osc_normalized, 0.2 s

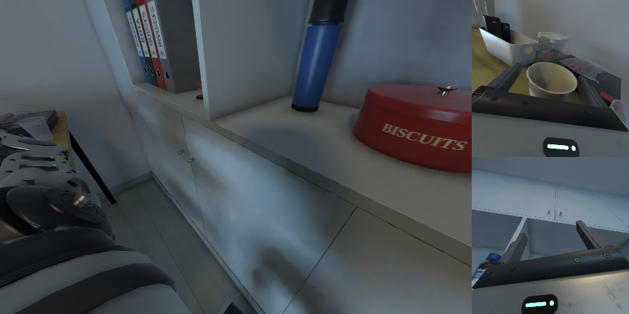R 83 -425 674, 23 -2 97, -50 -86 10, 97. L -78 990 101, -38 92 -9, 92 39 0, 110. Base. Head 38 35. Camera 109 54 309, 65 50 -57, 62 -79 0

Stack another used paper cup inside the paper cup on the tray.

[0.000, 0.000, 0.000, 0.000, 0.000, 0.000, -0.77, 0.001, 0.002, -0.001, 0.000, 0.000, 0.000, -1.00, 0.000, 0.000, 0.000, 0.000, 0.000]
